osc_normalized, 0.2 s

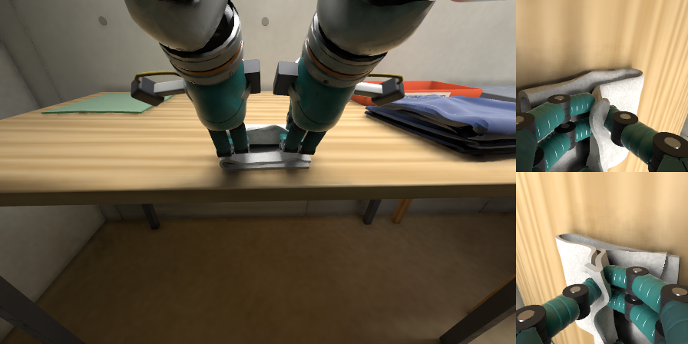R 482 -53 44, 71 8 -70, -71 3 -71, 0, tips 0 -7 145, 12 8 145, -12 8 147. L 480 35 45, 71 -4 -71, 71 8 70, 0, tips 0 5 146, 12 -14 145, -12 -11 146. Base. Head 0 32. Camera 188 0 154, 85 0 -53, 0 -100 0

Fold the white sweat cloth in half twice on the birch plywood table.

[-0.017, 0.000, -0.001, 0.001, 0.001, 0.022, 1.00, 0.000, 0.000, 0.000, 0.000, 0.000, 0.000, 0.000, 0.000, 0.000, -0.025, 0.004, -0.003, -0.005, 0.001, 0.025, 1.00, 0.000, 0.000, 0.000, 0.000, 0.000, 0.000, 0.000, 0.000, 0.000, 0.000, 0.000, 0.000, 0.000, 0.000]
